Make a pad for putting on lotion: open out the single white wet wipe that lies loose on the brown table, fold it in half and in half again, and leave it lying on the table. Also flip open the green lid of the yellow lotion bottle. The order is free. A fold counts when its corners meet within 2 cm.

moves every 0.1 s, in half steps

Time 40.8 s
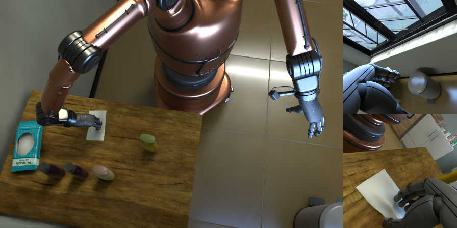C569 R411776347499600500600501510031t513517605i517562605m504561605r490562602e430674367 L591708325500600500442500582081t513510603i518411604m503411605r489410602e556626411

R496504500
R498504500
R500504500
hold
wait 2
R502502502t500504500i500499500m500499500r500494500
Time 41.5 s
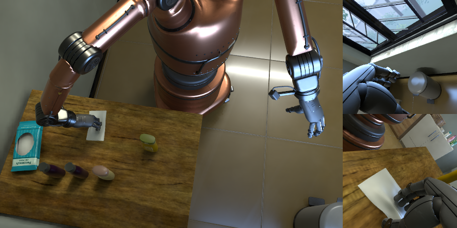C569 R411777347499600500600501510032t513517605i517562605m504562605r490562602e430676367 L591708325500600500442500582081t513510603i518411604m503411605r489410602e556626411

R502502502500500498500
R504502500t500503500
R504502500t500502499i500499500m500499500r500497500
R504502500m500501500
R506502500t500503499m500501500
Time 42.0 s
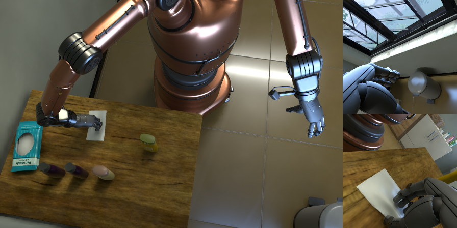C569 R412777347500600500600500510026t513521604i517559605m504560605r490556602e430676367 L591708325500600500442500582081t513510603i518411604m503411605r489410602e556626411

Rt500503501i500496501m500496501
R506500502500500502500m500496501r500498500
R506500502t500502501i500496501
R504502500500500502500t500501500i500498500m500499500r500495500
R502502500500500502500t500504499i500497499m500499500r500495500
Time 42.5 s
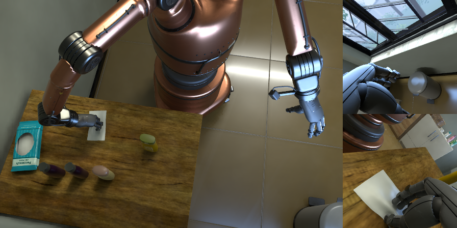C569 R413777347499600500600501510018t513524605i517554606m504556605r490553602e430674366 L591708325500600500442500582081t513510603i518411604m503411605r489410602e557626411

Rm500499500
Rm500499500
Rr500499500
hold
R498494500500500496500t500499500r500501500
R496488502501500492500t500496500i500503500m500502500r500506500
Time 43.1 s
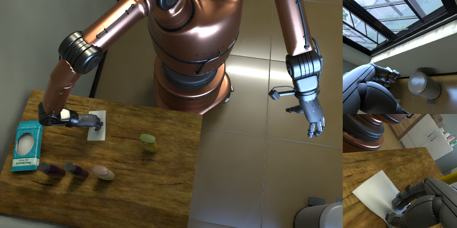C569 R413777347500600500600500510014t513527604i517552605m504555605r490549602e430674367 L591708325500600500442500582081t513510603i518411604m503411605r489410602e556626411

R497484508t499494500i500505500m500503500r500508500
R497486514t500492500i500508500m500505500r500509500
R497490522t500493500m500505500r500508500
R496498532t500494500i500506500m500505500r500507500
R496502536t500495500i500505500m500505500r500506500
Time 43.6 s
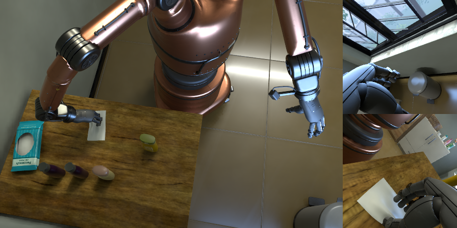C569 R413774351503600500599497510028t513519604i517560605m504560605r490560602e429671368 L591708325500600500442500582081t513510603i518411604m503411605r489410602e557626411

R496506534500500502500t500494500i500506500m500506500r500506500
R498508524
R501508514500500502500
R502508506500500502500
R500508502500500502500
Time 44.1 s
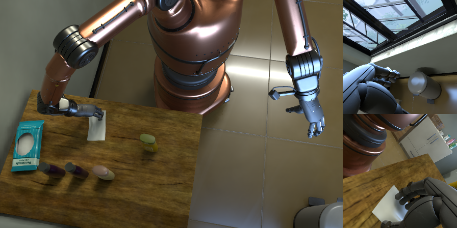C569 R412776357501600500600499509041t513513604i517566605m503566605r490567602e428671369 L591708325500600500442500582081t513510603i518411604m503411605r489410602e556626411

R500506500500500502500
R500504500
hold
Rt500501500r500496500
R502502500t500503500i500499500r500495500
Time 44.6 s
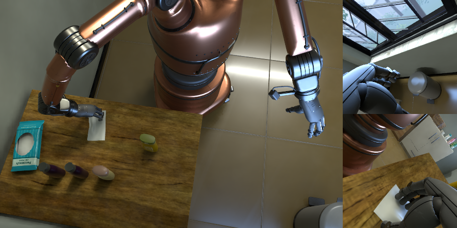C569 R412777357500600500600500509041t513513604i517566605m504566605r490565602e428671369 L591708325500600500442500582081t513510603i518411604m503411605r489410602e556626411

Rt500503501i500497501m500497501r500497500
R504500500t500503500i500499500m500500501r500497500
R504502500t500503500i500496500m500496500r500499500
R504502500i500498500m500499500r500496500
R504502500500500498500t500502500e496502504
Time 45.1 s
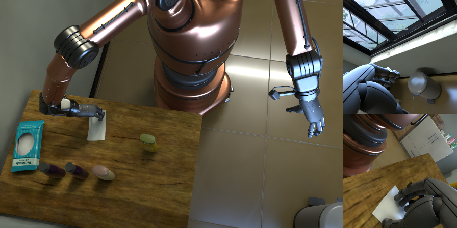C569 R413777357500600500600500509033t513517604i517563605m504563605r490561602e428671369 L591708325500600500442500582081t513510603i518411604m503411605r489410602e556626411

Rt500501500e496500506
Rt500502500i500499500m500499500r500498500
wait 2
Rt500502500i500499500r500499500
hold
R502502500
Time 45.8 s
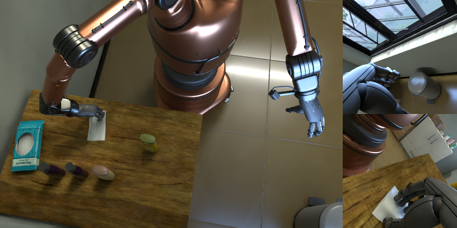C569 R413777357501600500600499510030t513519604i517562605m504562605r490557602e428671369 L591708325500600500442500582081t513510603i518411604m503411605r489410602e556625410

R504502500i500499500m500499500r500499500
R504502500i500499500
R504502500i500499500
Rt500502500r500499500
hold
Rm500499500
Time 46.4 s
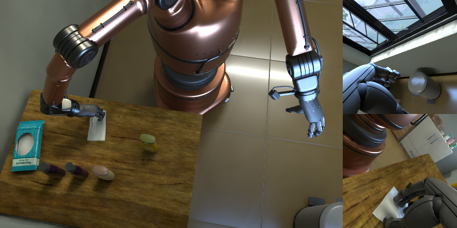C569 R414777357501600500600499510027t513520604i517559605m504560605r490556602e428670369 L591708325500600500442500582081t513510603i518411604m503411605r489410602e556625410

Rr500499500
Ri500499500
hold
Rt500502500
R502500500500500502500
R504500502
Rm500499500r500499500
R502500500t500501500
hold
Ri500499500r500499500
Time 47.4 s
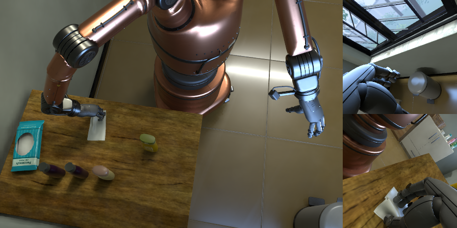C569 R414777358500600500600500510023t513522604i517557605m504559605r490554602e428669369 L591708325500600500442500582081t513510603i518411604m503411605r489410602e556625410

Rm500499500
hold
R498500500
R496500500500500502500t500501499
R494500500t499500500i500501501r500501500
R494500500500500504500t499495500i500504500m500503500r500507500
R494500502t499493501i500505501m500505501r500509500
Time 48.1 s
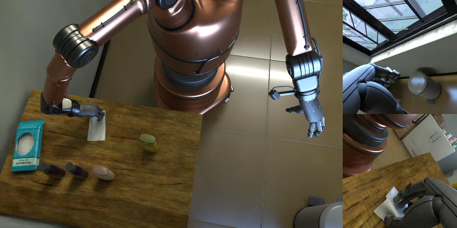C569 R413777357498600500600502510024t513522604i517559605m504558605r490555602e428669369 L591708325500600500442500582081t513510603i518411604m503411605r489410602e556625410

R494502502500500504500t500492501i500506500m500506501r500510500
R494500500500500502500t500494500i500507500m500505500r500507500
R496502500500500500500i501506500m500504500
R496502502500500498500i501505500m500503500
R500502502500500496500m500503500
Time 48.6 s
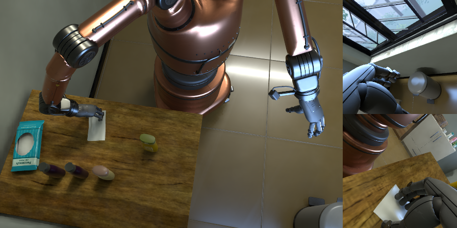C569 R412777357498600500600502510039t512514604i518567605m504565605r490566602e428670369 L591708325500600500442500582081t513510603i518411604m503411605r489410602e556625410

hold
Rt500501500r500497500
Rt501503500i500499500m500499500r500495500
R502502500t500503500i500495500m500496500r500497500
R504502500
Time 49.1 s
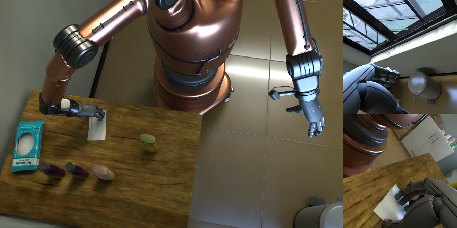C569 R412777357500600500600500510036t513516604i518565605m504565605r490562602e428670369 L591708325500600500442500582081t513510603i518411604m503411605r489410602e556625410

R504500500i500499500m500500501r500499500
R504500500t500503500i500499500m500501500r500498500
R504502500t500501500m499500500r500496500
Rt500502500i500498500m500499500
Ri500499500m500500501r500498500
Rt500502500i500499500
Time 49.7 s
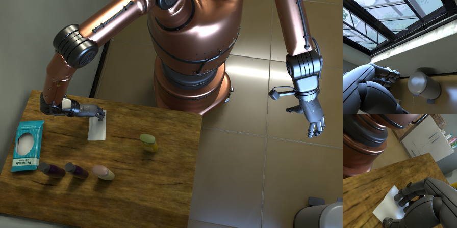C569 R413777357499600500600501509032t513518604i518563605m503563605r490559602e428670369 L591708325500600500442500582081t513510603i518411604m503411605r489410602e556625410

Rt500501500
Rt500502500i500499500m500499500r500499500
R502502500
Ri500499500
R504502500t500501500i500499500r500499500
Rt500501500i500499500
hold
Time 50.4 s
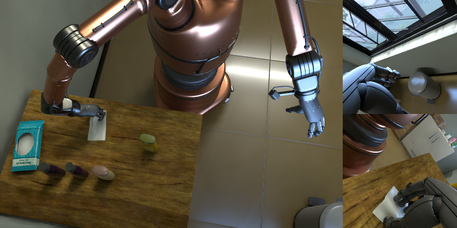C569 R414777358499600500600501509027t513521604i518560605m504561605r490557602e428669369 L591708325500600500442500582081t513510603i518411604m503411605r489410602e556625410

Rt500502499i500499500m500500501r500499500
hold
Rt500501500
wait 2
R502500500500500502500t500501500r500499500
R504500500500500504500i500499500m500499500
R506500500500500506500
R504500500500500506500
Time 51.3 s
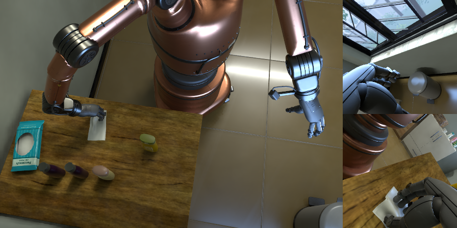C569 R415777358497600500600503509023t513523604i518558605m504559605r490555602e429668368 L591708325500600500442500582081t513510603i518411604m503411605r489410602e556625410

Rt500501500r500499500
hold
hold
R498498502500500498500
R494494502500500496500
R492490501501500492500i500499500
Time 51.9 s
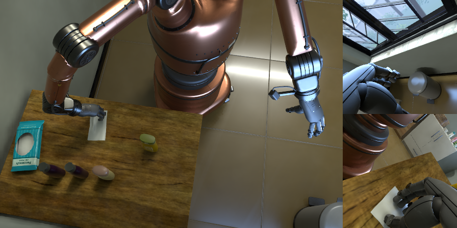C569 R414776358497600500600503510022t513524604i518558605m504559605r490554602e429667368 L591708325500600500442500582081t513510603i518411604m503411605r489410602e556625410

R494486504501502488500
R496490506501512488500t500499500i500497500m500497500r500502500
R495496510501522490500t500501500i500501500m499500500r499500500
R495500514499530492500i500501500r500502500
R497500514499534492500t500500501i500499500m500498500r500501500
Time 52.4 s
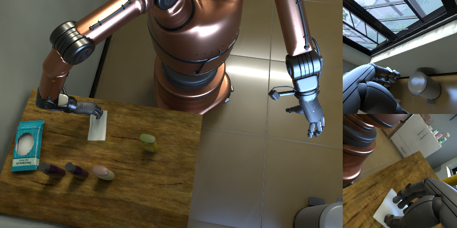C569 R413775359506600500600494498021t513523604i518557605m503558605r489555602e425669372 L591708325500600500442500582081t513510603i518411604m503411605r489410602e556625410

R497498512499534492500t500501500i500499500m500499500
R497498510499528492500
R500500506498516494500t500499500i500499501m500499501
R500500502500506498500m500499500
Ri500499500
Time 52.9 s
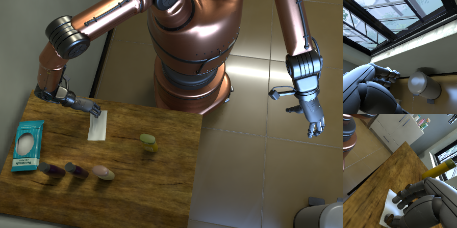C569 R413775361512599497596488475020t513524604i518556606m503557605r490556602e422670376 L591708325500600500442500582081t513510603i518411604m503411605r489410602e556625410

hold
hold
R504502504t500502500i500499500r500498500
R508506507498500498500t500503499i500498500
R508508505i500499500
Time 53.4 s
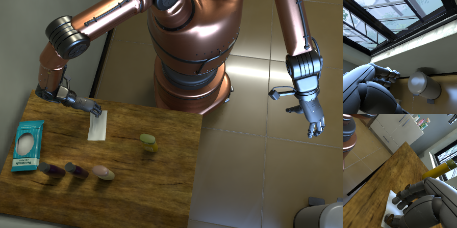C569 R414776362513599496596487475018t513525604i518554605m503556605r490555602e421670376 L591708325500600500442500582081t513510603i518411604m503411605r489410602e556625410

R504508502m500499500
R500508502502500502500m501500500
R500508500i500499500m501500500
Rm500501500r500496500
hold
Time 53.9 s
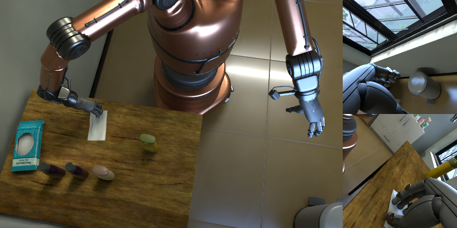C569 R414777362512599497596488475015t513527603i518554605m504556605r490553602e422671376 L591708325500600500442500582081t513510603i518411604m503411605r489410602e556625410

Rm499500500
hold
R502502500500500502500
R502504500502500506500i500501500
R504504500503498510500t500499501
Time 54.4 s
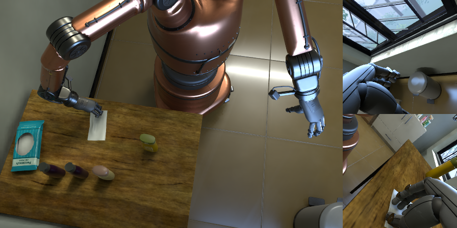C569 R414777362508600498596491475015t513527603i518554605m503556605r490550602e422670376 L591708325500600500442500582081t513510603i518411604m503411605r489410602e556625410

R506504498501498508500t500498501r500502500
R506504498502500506500t500495501i500503500m500501500r500505500
R506504498t500495501i500503500m500502500r500507500
R508504499t499493500i500505500m500504500r500508500
R506504498500500500500t499493501
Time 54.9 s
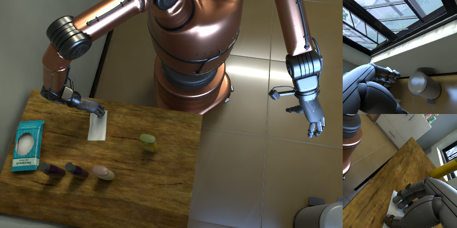C569 R415777362504600499597496475023t513522604i518558605m503558605r490558602e424667374 L591708325500600500442500582081t513510603i518411604m503411605r489410602e556625410

R506504498t499491500i500504500m500504500r500505500
R506504498t499492501
R506504498500500500500t499492501
hold
hold
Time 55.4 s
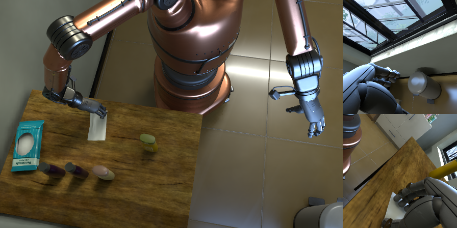C569 R417777362503600499597496475032t513517604i518561605m503562605r490562602e424666373 L591708325500600500442500582081t513510603i518411604m503411605r489410602e556625410

R498504500500500500500
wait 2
R496500502498500496500t500503500i500496500m500496500r500495500
R494496502499500492500t500504500
R494494504499500492500t500505500i500496500m500496500r500495500
R494492506499500492500t500505500i500496500m500496500r500495500
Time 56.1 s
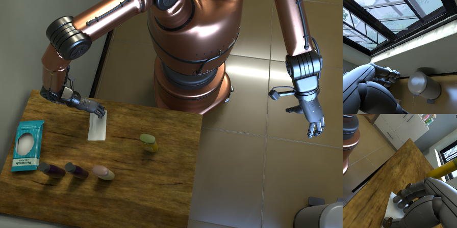C569 R416777362507600498597493475027t513518605i518558605m503558605r490558602e423667374 L591708325500600500442500582081t513510603i518411604m503411605r489410602e556625410

R494494506498500494500t500505500i500496500m500496500
R492498505498500494500t500505500i500496500m500496500
R492500505497500492500t500501500i499500500m501500500r500496500
R492502503497500488500t500501500i499500500m501500500r500499500
R494504502497500490500t500501500i500499500
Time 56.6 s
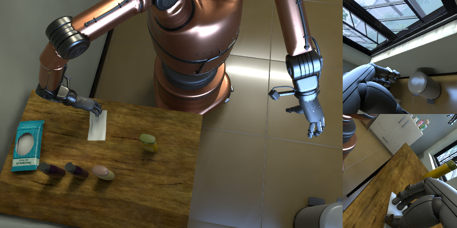C569 R414776363515599496596484475018t513524605i517554605m504555605r490552602e421671377 L591708325500600500442500582081t513510603i518411604m503411605r489410602e556625410

R496506502i500499500m500499500
R500506500500500504500
R502506500503500510500t500501500r500496500
R504508500503500512500
R504506500503500512500i500499500r500496500
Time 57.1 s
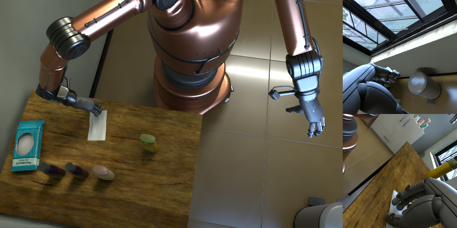C569 R413777363512599497596487475015t513526604i517553605m504554605r490551602e421671376 L591708325500600500442500582081t513510603i518411604m503411605r489410602e556625410

R506506498503500510500i501500500r500499500
R506506498t500497500i501502500m500502500r500505500
R508504499502500502500t500497500i500504500r500508500
R508504499t500495500i500505500m500504500r500509500
R508504499500500502500t500496500
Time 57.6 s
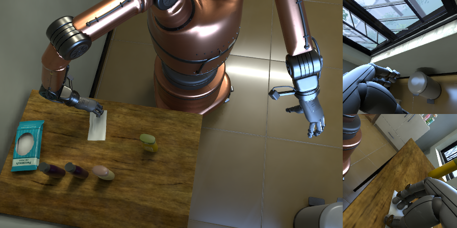C569 R414777363506600499597494475020t513523604i518555605m504555605r490554602e423668374 L591708325500600500442500582081t513510603i518411604m503411605r489410602e556625410

Rt500495500i500504500m500504500r500505500
R506504498t500496500
R506504498t500496500
hold
hold
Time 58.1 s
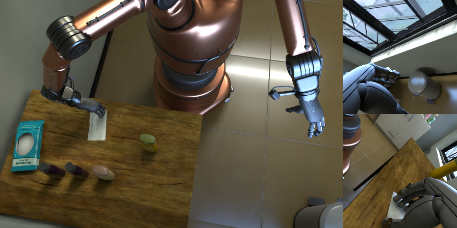C569 R415777363505600498597495475030t513517604i518560605m504560605r490560602e424667374 L591708325500600500442500582081t513510603i518411604m503411605r489410602e556625410

hold
R500500502500500498500t499500500r500495500
R498494502500500496500t500501500
R494492502498500494500
R492494499r500498500
R494498502498500496500
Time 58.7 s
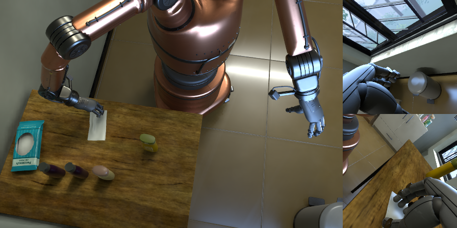C569 R414776362508600498596492475029t513518604i518560605m504560605r490555602e423668375 L591708325500600500442500582081t513510603i518411604m503411605r489410602e556625410

R494500502498500494500t500504500i500496500m500496500r500498500
R492502501497500488500r500498500
R494504502497500486500i500496500m500495500
R498506502498500496500t500504500i500495500m500495500
R502506500501500508500
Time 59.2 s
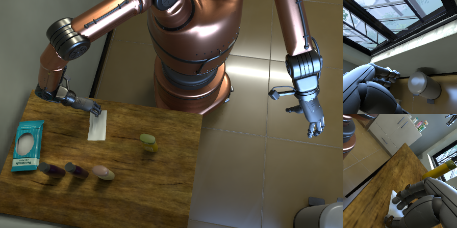C569 R413777363514599496596485475019t513523604i518554605m504554605r490553602e421673377 L591708325500600500442500582081t513510603i518411604m503411605r489410602e556625410

R504506498503500512500
Ri500501500m499500500r500498500
Rt499500500i500499500m499500500r500494500
R500500500t499500500m499500500
Ri500499500m501500500
